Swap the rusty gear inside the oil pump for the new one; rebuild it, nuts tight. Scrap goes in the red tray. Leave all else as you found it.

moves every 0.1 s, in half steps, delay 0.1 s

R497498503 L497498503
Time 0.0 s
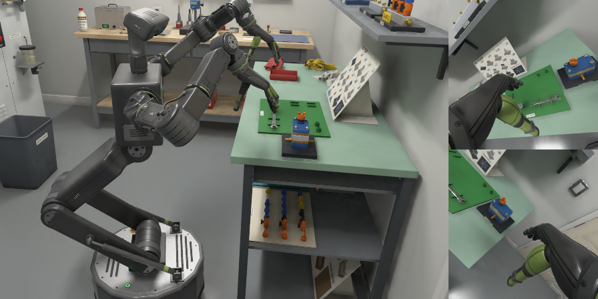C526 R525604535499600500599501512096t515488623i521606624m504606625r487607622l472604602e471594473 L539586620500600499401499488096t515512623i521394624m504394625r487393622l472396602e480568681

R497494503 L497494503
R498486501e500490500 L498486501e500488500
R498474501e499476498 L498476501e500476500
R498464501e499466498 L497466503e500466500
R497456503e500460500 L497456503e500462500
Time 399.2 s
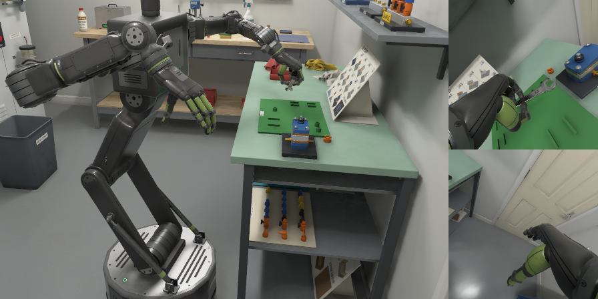C526 R476587456500600500594500466096t515488623i521606624m504606625r487607622l472604602e383569468 L572613619509600497406510532001t518466606i519443608m506457566r490460560l480462554e513564700

L497496503 B506485440
B505488452
B503492467
B501496483
hold
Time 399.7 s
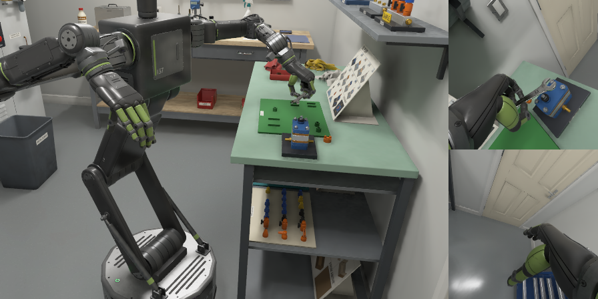C526 R446587442500600500585500447096t515488623i521606624m504606625r487607622l472604602e358569474 L574613581508600495415510551001t518466606i519443608m506457566r490460560l480462554e534564672

hold
hold
hold
hold
hold
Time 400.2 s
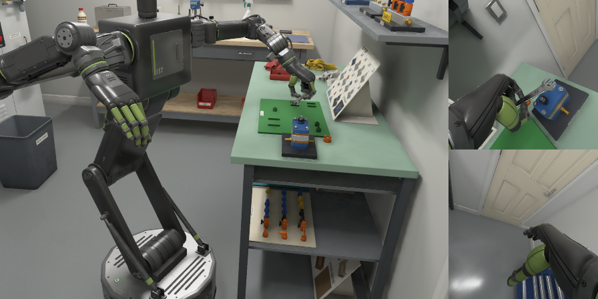C526 R446587443500600499585500447096t515488623i521606624m504606625r487607622l472604602e358569473 L574613582508600495415510551001t518466606i519443608m506457566r490460560l480462554e533564672

hold
hold
L515506518500504500500
L534514534500510500500
L551524549500514503500
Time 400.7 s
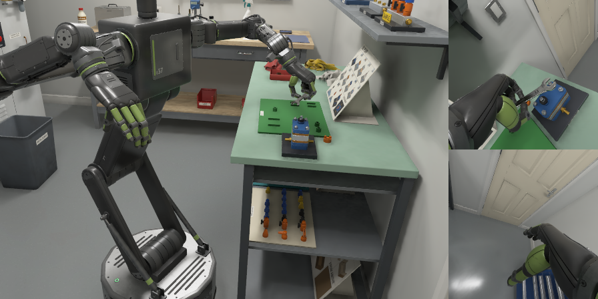C526 R446587443500600500585500447096t515488623i521606624m504606625r487607622l472604602e358569473 L575613582508600495415510552001t518466606i519443608m506457566r490460560l480462554e533564673

L562530558500518503500
L567534561501520502500
L560538557501518502500
L538544536
L517546517500504500500
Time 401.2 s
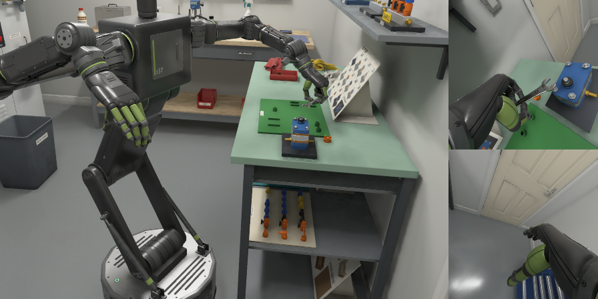C526 R446587443500600500585500447096t515488623i521606624m504606625r487607622l472604602e358569473 L592624597505600495425507566001t518466606i519443608m506457566r490460560l480462554e529566678

L502540506
L498528501
L497514500
hold
L498500501
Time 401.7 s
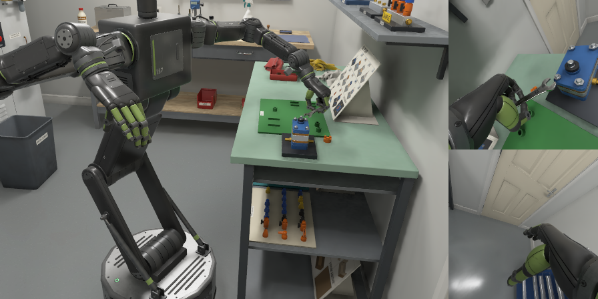C526 R446587443500600500585500447096t515488623i521606624m504606625r487607622l472604602e358569473 L594632598505600495426507566001t518466606i519443608m506457566r490460560l480462554e529567677

L498498501
hold
hold
hold
L500502497502504499500
L501504492502506499500
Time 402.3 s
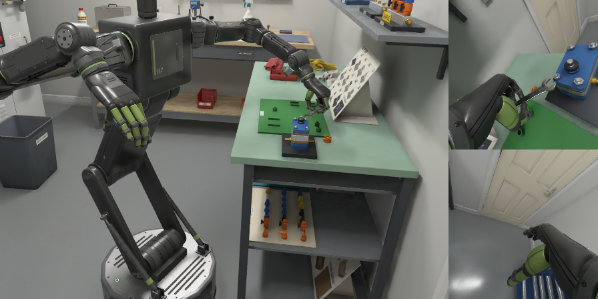C526 R446587443500600500585500447096t515488623i521606624m504606625r487607622l472604602e358569473 L594633598505600495426507567001t518466606i519443608m506457566r490460560l480462554e530567677

L499504490500504500500
L496500493
L493500498
L492498499
L493498501
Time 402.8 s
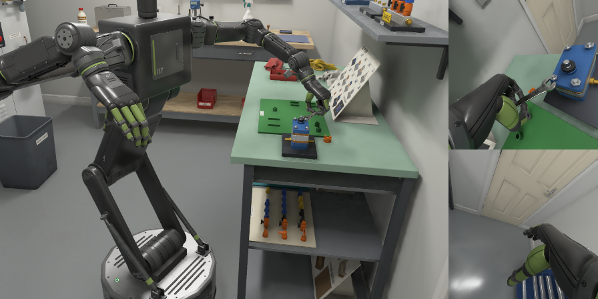C526 R446587443500600500585500447096t515488623i521606624m504606625r487607622l472604602e358569473 L593634596505600495428507569001t518466606i519443608m506457566r490460560l480462554e530568676

hold
hold
hold
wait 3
L494496505499492498500
L486496509499482498500
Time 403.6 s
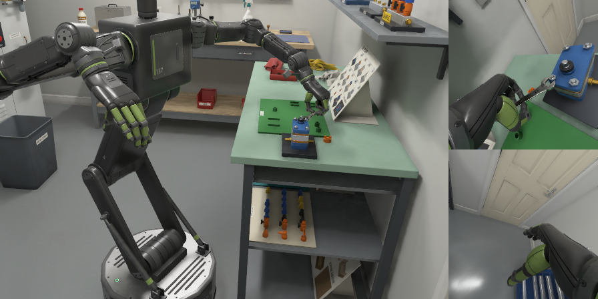C526 R446587443500600500585500447096t515488623i521606624m504606625r487607622l472604602e358569473 L592633597506600495426508567001t518466606i519443608m506457566r490460560l480462554e530568677

L482498513500476500500
L480498514501472502500
L479498512500470500500
L479498509500470500500
L478498508500470500500
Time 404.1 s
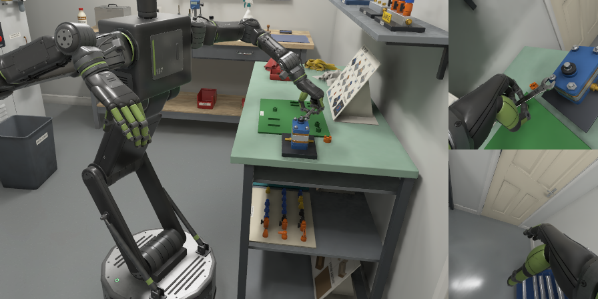C526 R446587443500600500585500447096t515488623i521606624m504606625r487607622l472604602e358569473 L587634600506600496411507546001t518466606i519443608m506457566r490460560l480462554e528568679

L478498505500470500500
L480498504500470500500
L480498501500472500500e509496492
L484496500500478500500
L490496498500486500500
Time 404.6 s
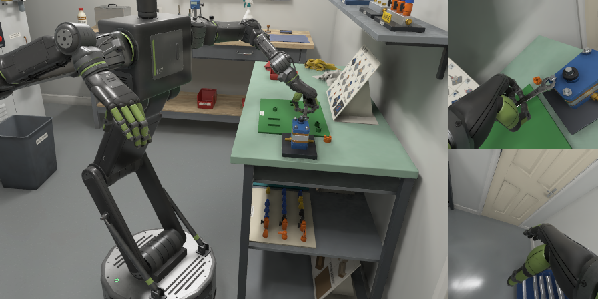C526 R446587443500600500585500447096t515488623i521606624m504606625r487607622l472604602e358569473 L583634601507600498403507523001t518466606i519443608m506457566r490460560l480462554e529568678

hold
L497500500500498500500
hold
hold
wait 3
L498498501
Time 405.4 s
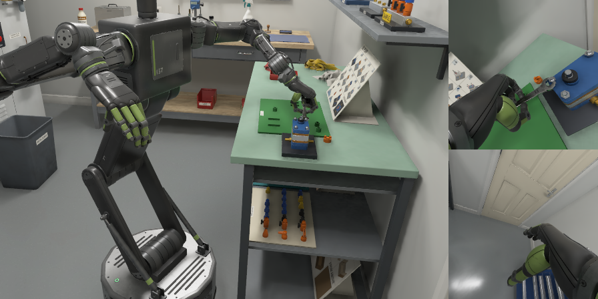C526 R446587443500600500585500447096t515488623i521606624m504606625r487607622l472604602e358569473 L582634600507600498402507518001t518466606i519443608m506457566r490460560l480462554e530568677

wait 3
L497498497500496500500
L496498493500494500500
L497498490500494500500
L498498491500494500500
L498498491
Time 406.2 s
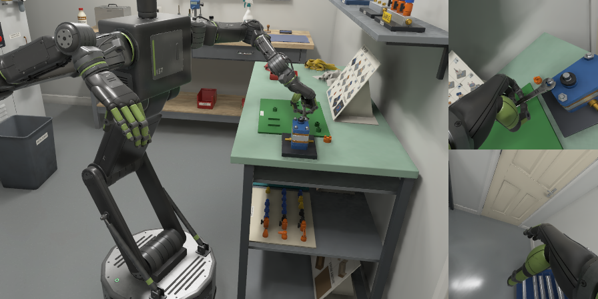C526 R446587443500600500585500447096t515488623i521606624m504606625r487607622l472604602e358569473 L581634598507600499401507514001t518466606i519443608m506457566r490460560l480462554e531569675

hold
L499498498
L499498498
hold
L499498498
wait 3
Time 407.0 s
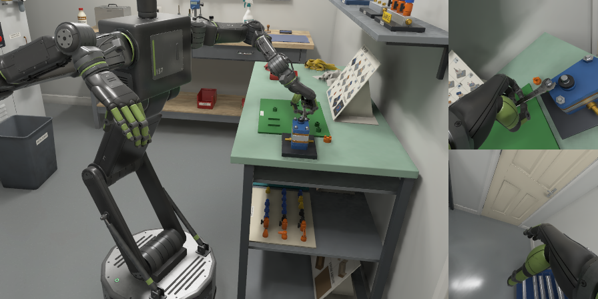C526 R446587443500600500585500447096t515488623i521606624m504606625r487607622l472604602e358569473 L582634598507600499401507513001t517466606i518443608m506457566r490460560l480462554e532569674

L504498499500508500500
L512498498500518500500
L516498497500526500500
L517498496500532500500
L519498495500534500500
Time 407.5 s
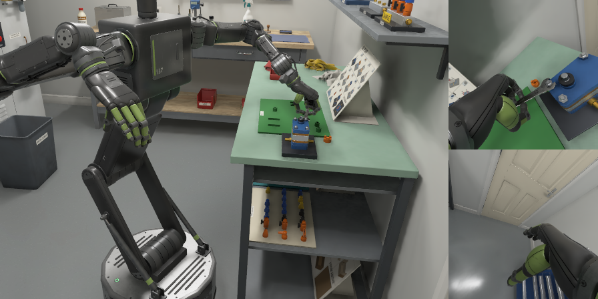C526 R446587443500600500585500447096t515488623i521606624m504606625r487607622l472604602e358569473 L585634597506600498405507531001t517466606i518443608m506457566r490460560l480462554e531568676

L518498493500532500500
L516498492500532500500
L516498492499532498500
L515498490499532498500
L515498490500530500500
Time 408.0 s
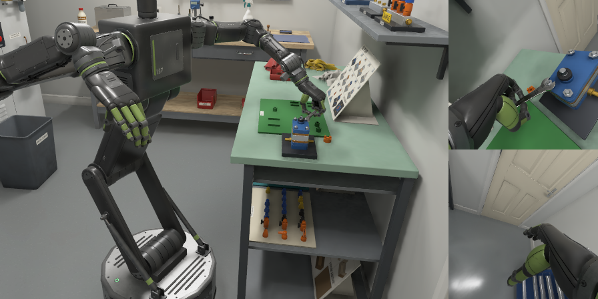C526 R446587443500600500585500447096t515488623i521606624m504606625r487607622l472604602e358569473 L590634594506600495419507558001t518466606i518443608m506457566r490460560l480462554e531568676

L511496491500524500500
L506496495500516500500
L503498497
L500498500
hold
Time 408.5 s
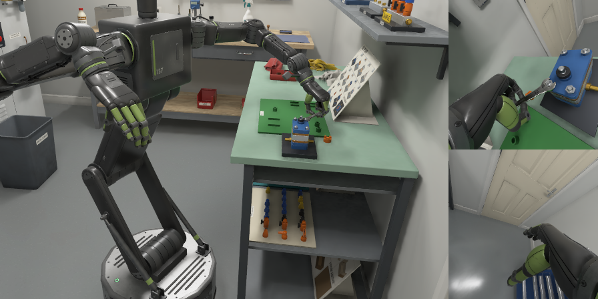C526 R446587443500600500585500447096t515488623i521606624m504606625r487607622l472604602e358569473 L592634593505600495427507568001t518466606i519443608m506457566r490460560l480462554e532568674

hold
L503498497500510500500
L508498494500518500500
L509498489502526499500
L511498485502530499500
L513496484500532500500
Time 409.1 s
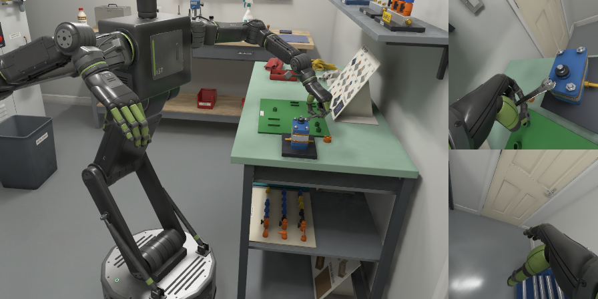C526 R446587443500600500585500447096t515488623i521606624m504606625r487607622l472604602e358569473 L593634591505600495436507576001t518466606i519443608m506457566r490460560l480462554e533568673

L512498483500532500500e519500473
L509498482500532500500
L507496484500530500500
L505496488499524498500
L502496490499516498500
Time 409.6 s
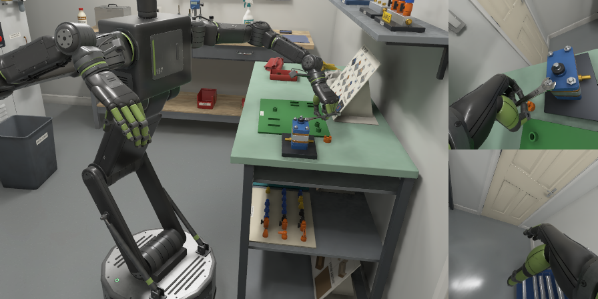C526 R446587443500600500585500447096t515488623i521606624m504606625r487607622l472604602e358569473 L596634586503600493462507592001t518466606i519443608m506457566r490460560l480462554e538570665

L501496494500508500500
hold
hold
L501498494500508500500
L502498490500518500500
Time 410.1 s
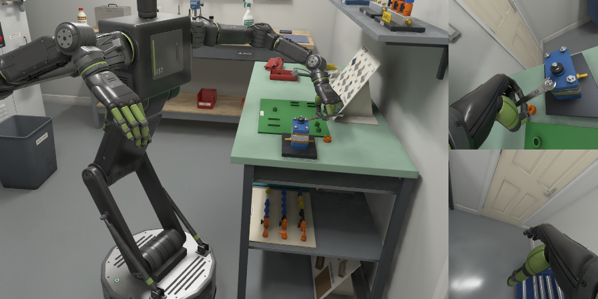C526 R446587443500600500585500447096t515488623i521606624m504606625r487607622l472604602e358569473 L597634585503600493468508594001t518466606i519443608m506457566r490460560l480462554e539570664

L503498485502526499500
L505498481502530499500
L504496476500532500500
L501498476500532500500
L499498477500532500500
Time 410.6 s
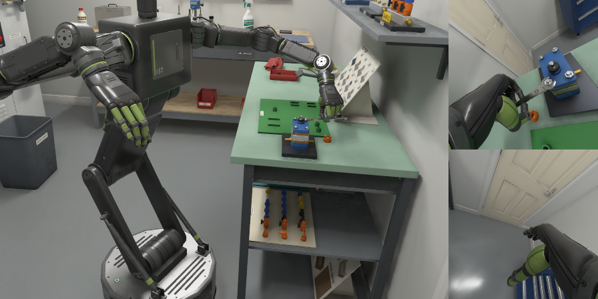C526 R446587443500600499585500447096t515488623i521606624m504606625r487607622l472604602e358569473 L598634581501600492491508599002t518466606i519443608m506457566r490460560l480462554e542573657

L499496480500530500500
L499496483502524499500
L497496487502516499500l499500500
L498496491
L498496494
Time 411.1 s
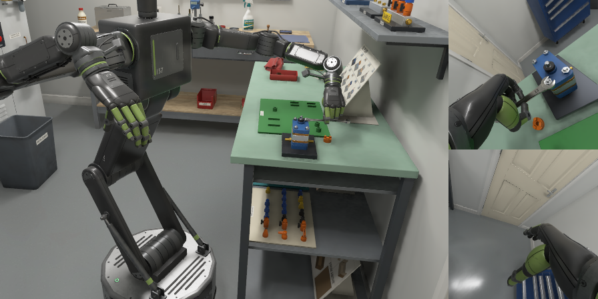C526 R446587443500600499585500447096t515488623i521606624m504606625r487607622l472604602e358569473 L598634577500600492515508599002t519466606i519443608m506457566r490460559l479462554e545576647

L497496497500502500500
Lt499496498l501500500
hold
L497496497503500500500
L498496494503506500500
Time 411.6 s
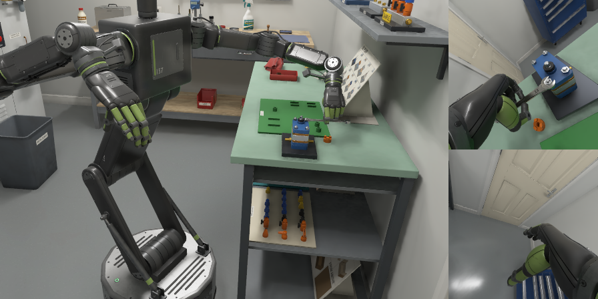C526 R446587443500600500585500447096t515488623i521606624m504606625r487607622l472604602e358569473 L598634577500600492516508598002t519467607i519444607m506457566r490460559l479462554e546576647

L497496490502512499500
L496496485500516500500
L496496483500518500500
L496496485502516499500
L495496488502510499500
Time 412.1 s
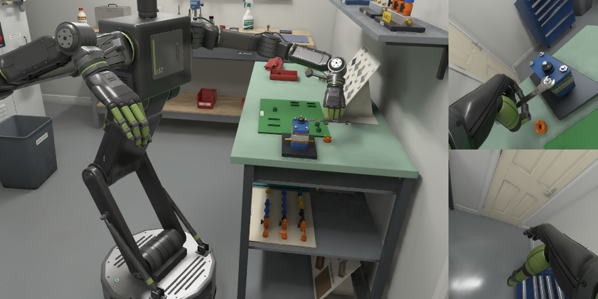C526 R446587443500600499585500447096t515488623i521606624m504606625r487607622l472604602e358569473 L597634575499600492527508596002t519467607i519444607m506457566r490460559l479462554e547576642

hold
L498496494500502500500
hold
hold
L497496500501492502500e499490508
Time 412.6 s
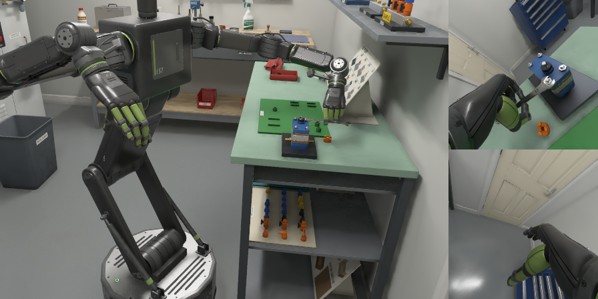C526 R446587443500600499585500447096t515488623i521606624m504606625r487607622l472604602e358569474 L597634574499600492532508594002t519467607i519444607m506457566r490460559l479462554e547576639

L499496506501484502500
L501496507502484499500
L501498507502486499500
L504496507
L507496505
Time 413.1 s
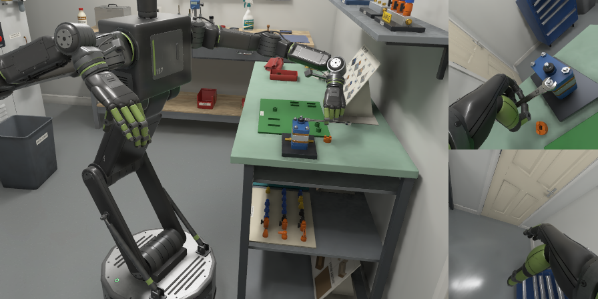C526 R446587443500600500585500447096t515488623i521606624m504606625r487607622l472604602e358569474 L597634575499600493521507597002t518467607i519444608m506457566r490460559l479462554e546575644

L511494504
L515494503
L518492503
L518492503
L511492504
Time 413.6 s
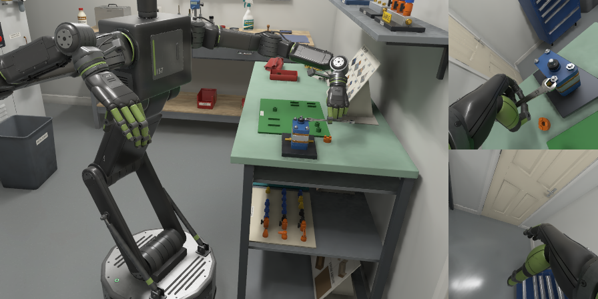C526 R446587443500600500585500447096t515488623i521606624m504606625r487607622l472604602e358569474 L602633576499600493521507598002t518467607i519444608m506457566r490460559l479462554e547575639

L504496502
hold
hold
hold
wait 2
L500476503
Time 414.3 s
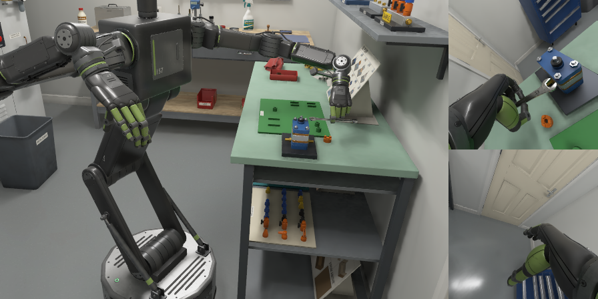C526 R446587443500600500585500447096t515488623i521606624m504606625r487607622l472604602e358569474 L603633576499600493521507598002t518467607i519444608m506457566r490460559l479462554e548575638

L498456501500498500500
L495448491500490500500
L493456482500480500500
L491474471500472500500
L490490466498468501500e495488519
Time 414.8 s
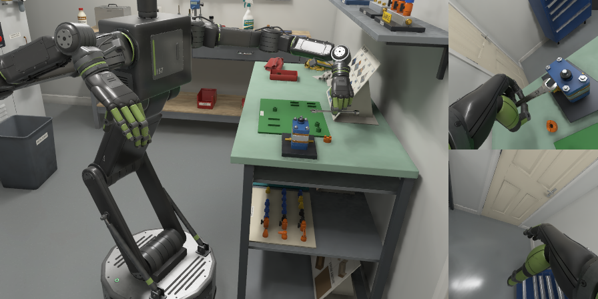C526 R446587443500600500585500447096t515488623i521606624m504606625r487607622l472604602e358569474 L602623572500600494508506600002t518467607i519444608m506457566r490460559l479462554e547570643

L488500463497466500500e495488519
L487508466499468498500
L489524478500478500500
L494540490500490500500
L496540498
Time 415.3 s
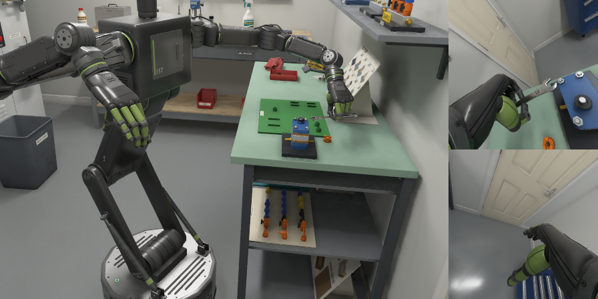C526 R446587443500600500585500447096t515488623i521606624m504606625r487607622l472604602e358569474 L600627564501600494485507599002t518467607i519444608m506457566r490460559l479462554e547569646

L498528501
L500514503
L498504501
hold
L498498501
hold
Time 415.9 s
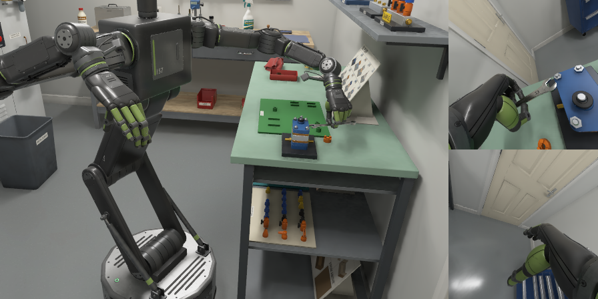C526 R446587443500600500585500447096t515488623i521606624m504606625r487607622l472604602e358569474 L600632564502600493485507599002t518467607i519444608m506457566r490460559l479462554e547572645

hold
hold
L496500501501498502500
L493502501501496502500
L490502501
L491500502
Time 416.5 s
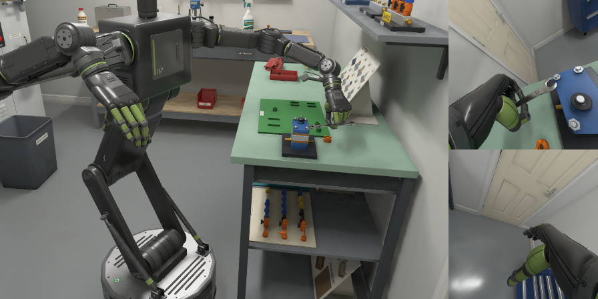C526 R446587443500600500585500447096t515488623i521606624m504606625r487607622l472604602e358569474 L599633564501600494483506598002t518467607i519444608m506457566r490460559l479462554e546572645

L491500502
L493500504
L495498504501500502500
hold
hold
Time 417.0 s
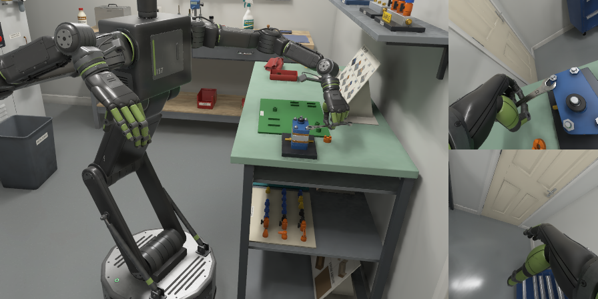C526 R446587443500600500585500447096t515488623i521606624m504606625r487607622l472604602e358569474 L597633564501600495483505598002t518467607i519443608m506457566r490460559l479462554e546572646

L497498503
hold
hold
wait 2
L496498508500490500500
L494498515500482500500
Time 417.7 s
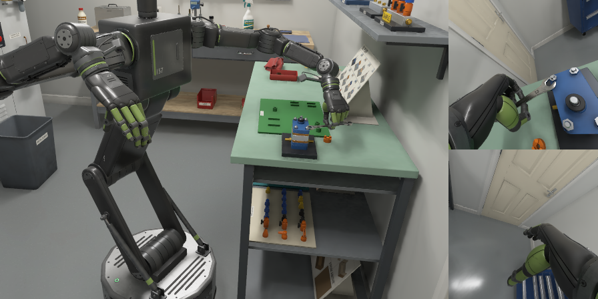C526 R446587443500600500585500447096t515488623i521606624m504606625r487607622l472604602e358569474 L597634564500600495482505598002t518467607i519443608m506457566r490460559l479462554e546572647

L494496521499476498500
L491496523500472500500e492480530
L491496523500470500500e492472528
L488498520500470500500e491478526
L487498519500470500500
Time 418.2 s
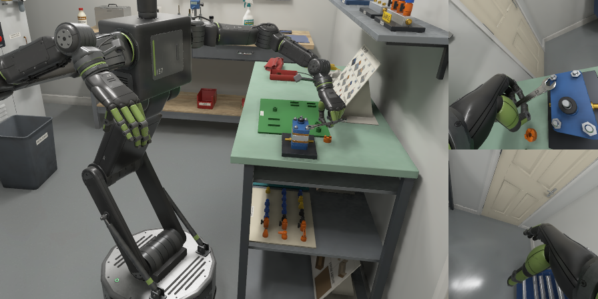C526 R446587443500600500585500447096t515488623i521606624m504606625r487607622l472604602e358569474 L596633570502600495458505591002t518467607i519443608m506457566r490460559l479462554e544567655

L486498517500470500500
L484496516500470500500
L483498514500472500500
L488498510500478500500
L491498505498484501500
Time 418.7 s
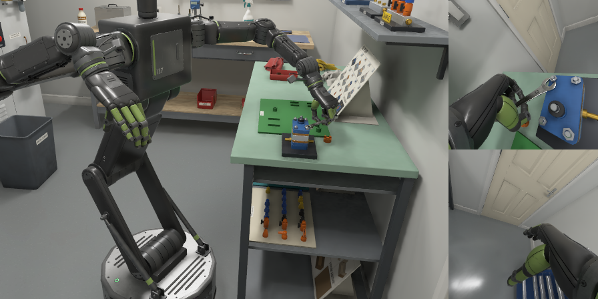C526 R446587443500600500585500447096t515488623i521606624m504606625r487607622l472604602e358569474 L592634574503600496436505577002t518467607i519443608m506457566r490460559l479462554e541565660

L494498502
L497498503500498500500
hold
hold
L494496499500496500500
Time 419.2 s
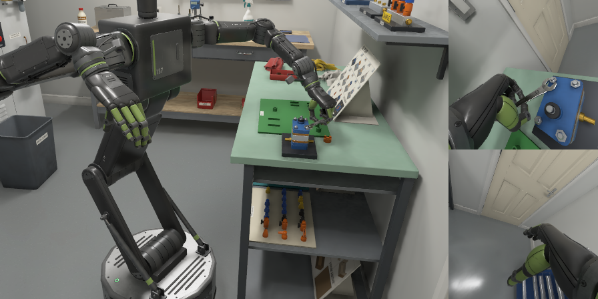C526 R446587443500600500585500447096t515488623i521606624m504606625r487607622l472604602e358569473 L591634574503600496432505573002t518467607i519443608m506457566r490460559l479462554e541565660

L492496496500494500500
L492498496500494500500
L493500495500494500500
L493500495
L495498497
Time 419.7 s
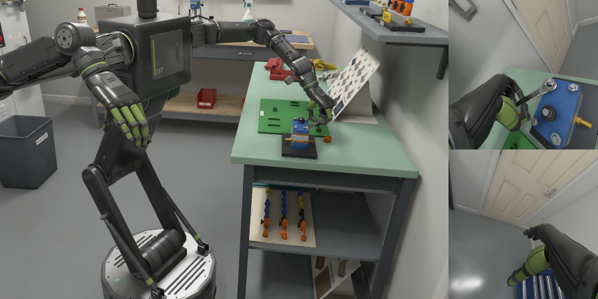C526 R446587443500600500585500447096t515488623i521606624m504606625r487607622l472604602e358569474 L590634573503600496428505570002t518467607i519443608m506457566r490460559l479462554e542566660

hold
L497498500
hold
hold
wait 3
L503496497499508498500
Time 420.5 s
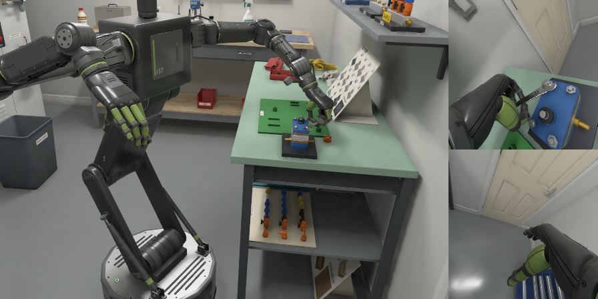C526 R446587443500600500585500447096t515488623i521606624m504606625r487607622l472604602e358569474 L589634572503600496429505570002t518467607i519443608m506457566r490460559l479462554e542566659

L506496492500518500500
L508498488500526500500e510488481
L511498485500530500500e510494478
L512496483500532500500e509504480
L509498482500532500500e511508475
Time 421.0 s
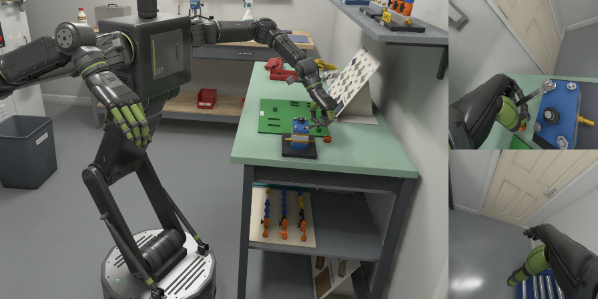C526 R446587443500600500585500447096t515488623i521606624m504606625r487607622l472604602e358568474 L592634569502600496444505583002t518467607i519444608m506457566r490460559l479462554e543565655

L509498482499532498500
L507496481499534498500
L506496482500532500500
L504496483500530500500
L501496486499524498500
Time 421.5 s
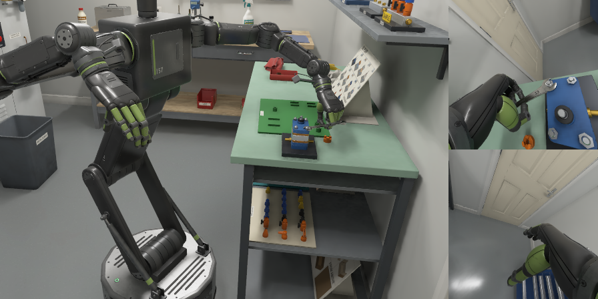C526 R446587443500600500585500447096t515488623i521606624m504606625r487607622l472604602e358568474 L594634564501600495469505595002t518467607i519444608m506457566r490460559l479462554e545568650

L501496489499516498500
L501496494500508500500
hold
hold
L499498496502506499500
